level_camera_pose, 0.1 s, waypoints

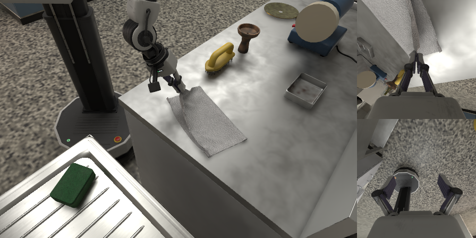R -723 468 281, 0 100 0, -100 0 -4, 96. L 21 497 533, 49 87 7, -86 47 22, 2. Camera 566, 3 78 63, 100 -3 0
R319617320500600500400500496096 L505624383549587507414547522002

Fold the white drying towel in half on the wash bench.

L500630384558579520421561491000
